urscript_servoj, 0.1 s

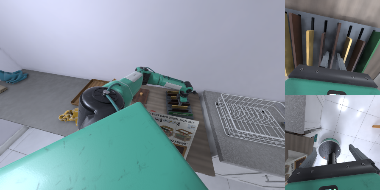R joints 76 73 -78 130 86 -91 76, 429 -332 292, 0 0 -100, -34 -94 0, 110. L joints 62 40 -85 69 75 -70 -8, 665 336 37, 0 0 -100, -62 -78 0, 24. Torso joints 822. Base. Head 58 48. Camera 97 66 751, 35 57 -75, 85 -53 0
servoj([1.3304, 1.2770, -1.3628, 2.2636, 1.5017, -1.5950, 1.3226]) # right
rq_move(0) # right
servoj([1.0887, 0.7054, -1.4822, 1.2019, 1.3052, -1.2277, -0.1478]) # left
rq_move(200) # left
set_torso([0.822])
set_base([0.000, 0.000, 0.0000])
set_head([1.0123, 0.8394])

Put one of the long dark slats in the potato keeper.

servoj([1.0891, 0.7046, -1.4821, 1.1995, 1.3062, -1.2289, -0.1495]) # left
rq_move(255) # left
set_base([0.000, 0.000, 0.0005])
set_head([1.0105, 0.8394])
